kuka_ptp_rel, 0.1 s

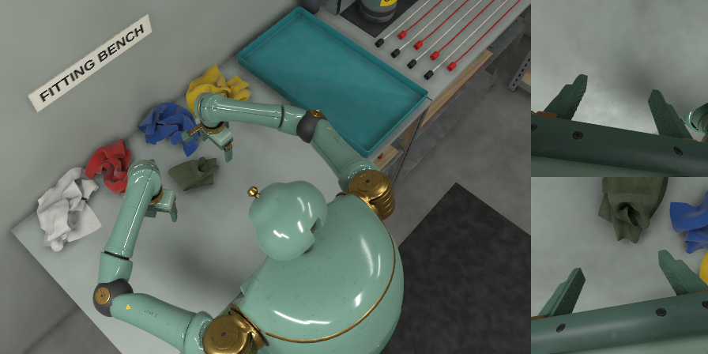R joints 80 25 -57 81 116 -137 9, 605 -143 897, 1 -2 -100, 100 -3 1, 95. L joints 88 24 -66 94 131 -140 65, 543 137 934, 0 0 -100, -82 -58 0, 80. Torso joints 243. Base. Camera -127 427 2330, 34 -36 -87, -73 -69 1

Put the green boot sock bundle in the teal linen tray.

R: PTP_REL {A1 -0.59, A2 -0.99, A3 0.86, A4 -0.89, A5 -1.26, A6 0.10, A7 -4.29}
R: GRIP(99.4)
